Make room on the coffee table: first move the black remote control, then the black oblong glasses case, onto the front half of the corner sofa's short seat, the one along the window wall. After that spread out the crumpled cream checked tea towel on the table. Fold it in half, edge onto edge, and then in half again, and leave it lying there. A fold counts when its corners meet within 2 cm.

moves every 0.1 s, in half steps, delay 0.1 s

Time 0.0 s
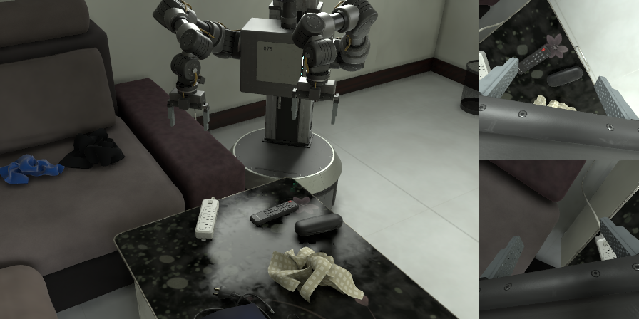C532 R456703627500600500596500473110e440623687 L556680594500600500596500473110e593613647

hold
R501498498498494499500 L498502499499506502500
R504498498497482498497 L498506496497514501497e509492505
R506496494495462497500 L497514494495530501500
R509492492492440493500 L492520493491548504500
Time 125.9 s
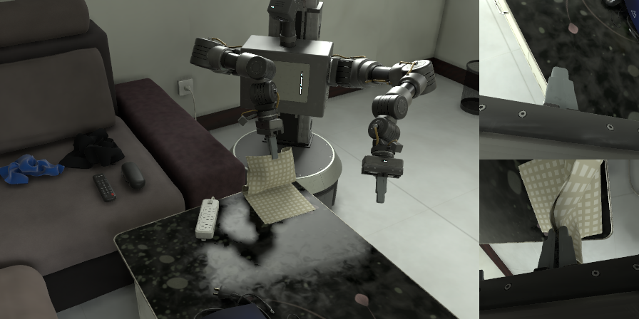C532 R529722597516592465463538585003e477655667 L599716536486564425401493513000e648663636

R533566427
R524570438499502502500
R522568450
R517562462
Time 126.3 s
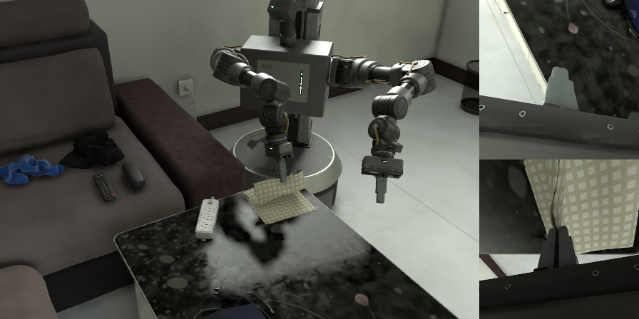C532 R535736584515593466464537586003e495668662 L599716536486564425401493513000e648663636

R512554470
R507540479
R505524487
R501510494
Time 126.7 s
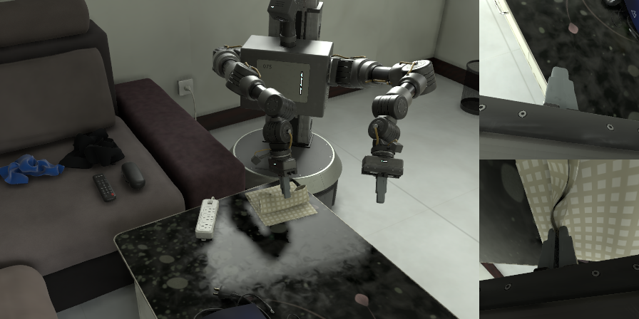C532 R537744579515593465464537585003e503676662 L599716536486564425401493513000e648663636

hold
hold
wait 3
R500502500500498500500
R502498497
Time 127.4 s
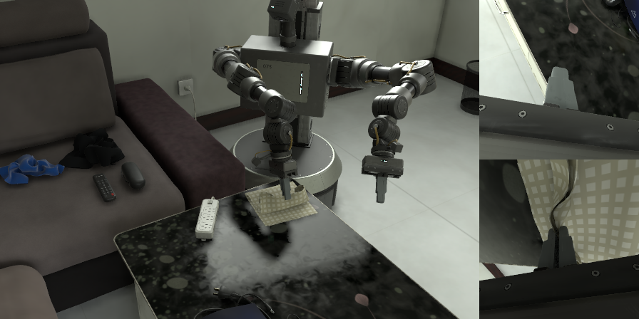C532 R537744579515592465464538585003e504677662 L599716536486564425401493513000e648663636

R503496490497500498500
R506494485493500496500
R508500482493500496500
R508508482493500496500
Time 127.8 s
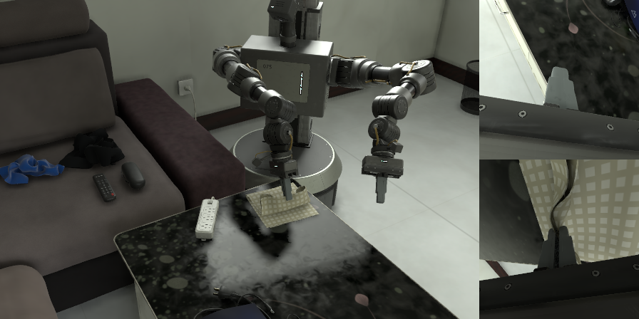C532 R538743576517591462464542584003e504678662 L599716536486564425401493513000e648663636

R508510486e503508499
R502508492e497496501
R501506498
hold
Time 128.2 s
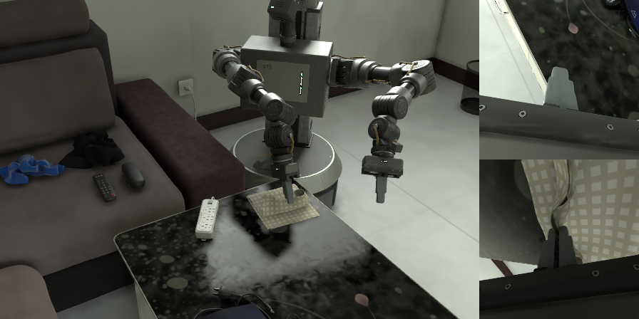C532 R539745574518590460464544583003e505678662 L599716537486564425401493513000e648663636

hold
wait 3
R500502500500500500510
R502498497498500499511
R504494493495500497500
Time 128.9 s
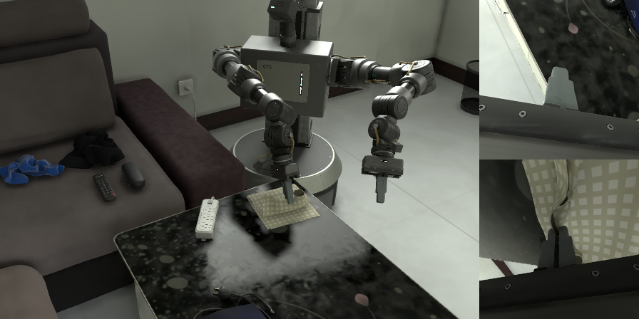C532 R539744574518590459465545582007e504678662 L599716536486564425401493513000e648663636

R505488487490500497521
R507482483489500496500
R509482480489500496514
R510486478488500493500
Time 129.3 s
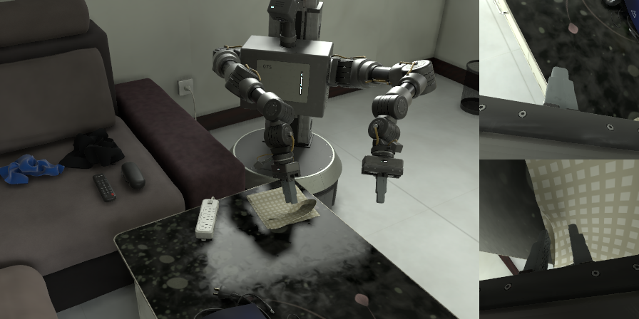C532 R541742571520586453466551579041e502677661 L599716536486564425401493513000e648663636

R509488475486500492511
R508490477487500495500
R509492480489500496504
R506496485490500497500
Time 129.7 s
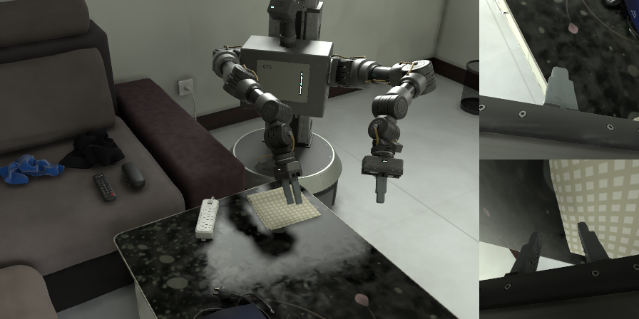C532 R543740566523581447468558575057e500678661 L599716536486564425401493513000e648663636

R502498489
hold
R503498499
hold
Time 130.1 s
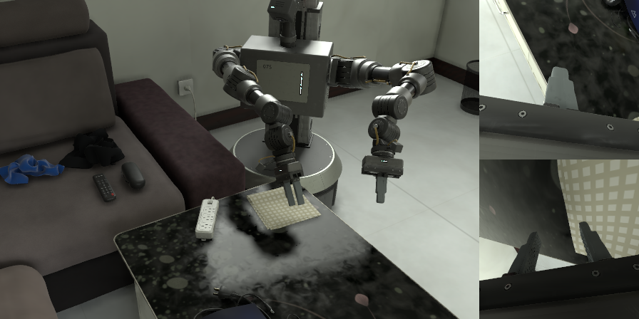C532 R543740565524579444469561573057e500679661 L599716536486564425401493513000e648663636

hold
hold
R498484503498500499503
R495466509498500499512
R487438523
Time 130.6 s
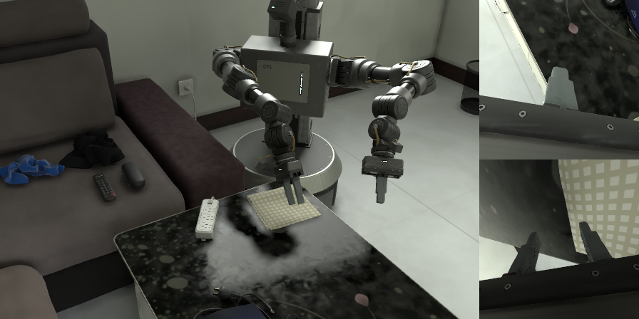C532 R543736565524579443469562572063e498676661 L599716536486564425401493513000e648663636

R481424537502498501512
R466422559499496502500
R454434577497494505505e393418526
R443446587497494505500e385424536
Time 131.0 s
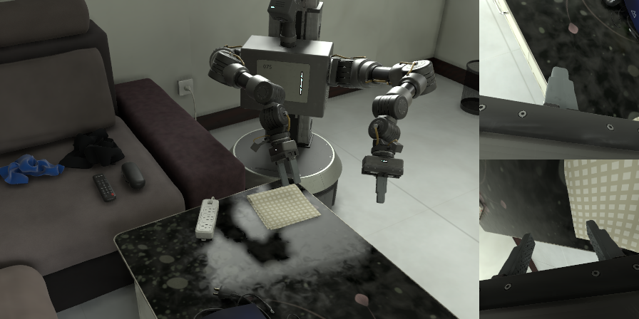C532 R536722576524578442466562571080e481661664 L599716536486564425401493513000e648663636

R443454592497492505504
R440458592497492505500
R440460592497492505505
R443460587497492505500
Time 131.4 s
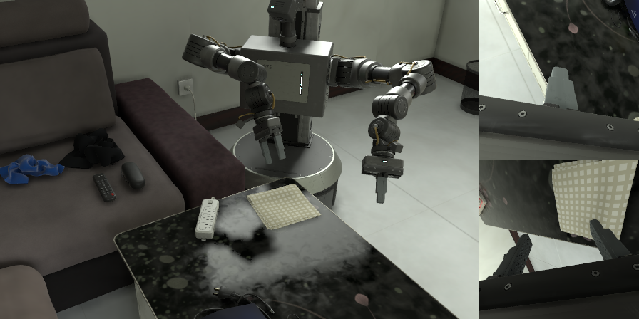C532 R524712595524577441461563567089e459649673 L599716536485564425401493513000e648663636

R446464582497492505500
R460474562499494506500e450468543
R473484542e471476530
R488492521
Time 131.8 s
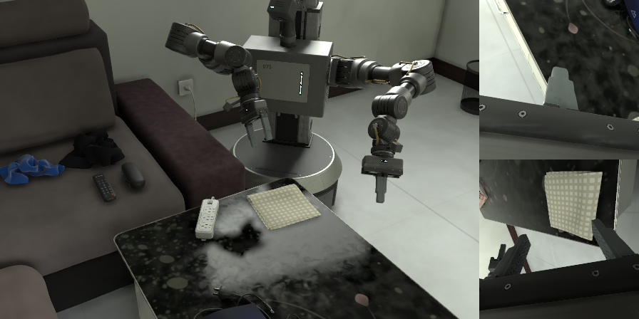C532 R516706608524576440456563563089e448643682 L599716536485564425401493513000e648663636

hold
hold
hold
L500498500500500500540
L500498500500500500540
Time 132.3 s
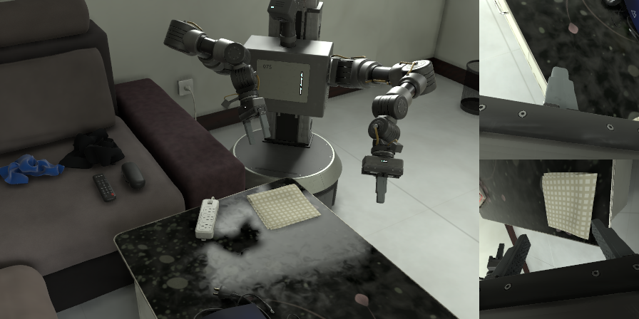C532 R515706609524577441456563564089e448642682 L599716536486564425401493513000e648663636

L500498500500500500540
L500500500500500500540
L499500502500500500540
L499500502500500500540
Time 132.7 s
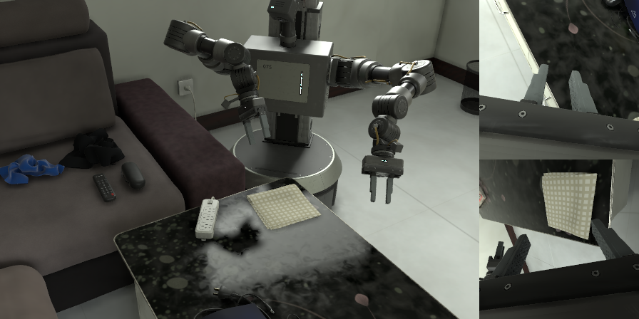C532 R515706609524577441456563564089e448642682 L599716536486564425401493513046e648663636

L500500500500500500537
hold
L500500500
hold
